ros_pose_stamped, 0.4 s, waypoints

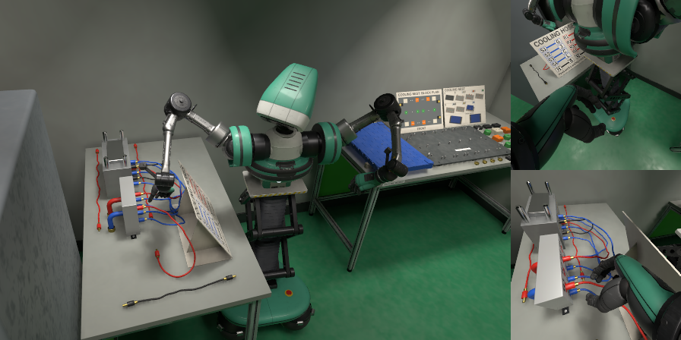R 79 -574 1056, -13 -47 -87, -86 49 -13, 28, tips 15 25 124, 23 68 126, 7 69 125, -10 40 66, -21 39 60. L 252 291 1143, -35 20 -92, 32 94 9, 29, tips 15 -25 124, 24 -69 125, 7 -68 125, -10 -40 66, -21 -39 60. Base. Camera 1402 -522 2093, -79 23 -56, 23 97 8
right_pose: {position: {x: 0.0787, y: -0.5744, z: 1.0562}, orientation: {x: 0.474, y: -0.843, z: 0.180, w: 0.180}}
right_gripper: {position: 0.0284}
right_thumb: {thumb_x: 0.0152, thumb_y: 0.0252, thumb_z: 0.1242}
right_index: {index_x: 0.0235, index_y: 0.0681, index_z: 0.1256}
right_middle: {middle_x: 0.0066, middle_y: 0.0689, middle_z: 0.1250}
right_ring: {ring_x: -0.0100, ring_y: 0.0401, ring_z: 0.0660}
right_little: {little_x: -0.0215, little_y: 0.0391, little_z: 0.0595}
left_pose: {position: {x: 0.2521, y: 0.2907, z: 1.1432}, orientation: {x: -0.153, y: -0.967, z: -0.075, w: 0.191}}
left_gripper: {position: 0.0288}
left_thumb: {thumb_x: 0.0152, thumb_y: -0.0249, thumb_z: 0.1242}
left_index: {index_x: 0.0241, index_y: -0.0688, index_z: 0.1248}
left_middle: {middle_x: 0.0065, middle_y: -0.0684, middle_z: 0.1253}
left_ring: {ring_x: -0.0099, ring_y: -0.0401, ring_z: 0.0662}
left_little: {little_x: -0.0212, little_y: -0.0389, little_z: 0.0599}
base: {forward: 0.0000, left: 0.0000, turn_left: 0.000}

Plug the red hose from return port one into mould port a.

right_pose: {position: {x: 0.0800, y: -0.5743, z: 1.0560}, orientation: {x: 0.474, y: -0.843, z: 0.179, w: 0.181}}
right_thumb: {thumb_x: 0.0151, thumb_y: 0.0254, thumb_z: 0.1240}
right_index: {index_x: 0.0234, index_y: 0.0680, index_z: 0.1256}
right_middle: {middle_x: 0.0066, middle_y: 0.0689, middle_z: 0.1251}
right_ring: {ring_x: -0.0101, ring_y: 0.0398, ring_z: 0.0661}
right_little: {little_x: -0.0207, little_y: 0.0390, little_z: 0.0592}
left_pose: {position: {x: 0.2535, y: 0.2908, z: 1.1428}, orientation: {x: -0.153, y: -0.967, z: -0.075, w: 0.192}}
left_gripper: {position: 0.0292}
left_thumb: {thumb_x: 0.0152, thumb_y: -0.0247, thumb_z: 0.1242}
left_index: {index_x: 0.0243, index_y: -0.0686, index_z: 0.1249}
left_middle: {middle_x: 0.0065, middle_y: -0.0691, middle_z: 0.1254}
left_ring: {ring_x: -0.0100, ring_y: -0.0401, ring_z: 0.0663}
left_little: {little_x: -0.0210, little_y: -0.0395, little_z: 0.0593}
base: {forward: 0.0791, left: 0.0137, turn_left: -0.083}
